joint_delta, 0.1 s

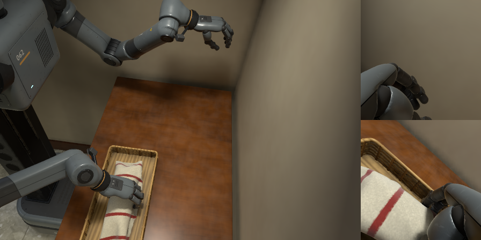R joints -14 55 -24 131 17 -59 43, 440 -258 35, -2 0 -100, 99 10 -2, 74, tips 17 -1 124, 28 90 125, 6 88 125, -16 86 121. L joints 37 14 -9 104 -12 -78 26, 696 228 343, 48 15 -86, -85 -14 -50, 21, tips 16 -28 123, 25 -65 125, 6 -65 124, -14 -66 121. Torso joints 676. Base. Camera 609 -643 943, -2 64 -77, 99 12 8

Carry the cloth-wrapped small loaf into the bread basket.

R498498499496497510497485t500509501i500497500m500495499r500498500 L500500500500500500500501t500500500i500500500m500500500r500501500 B500500500
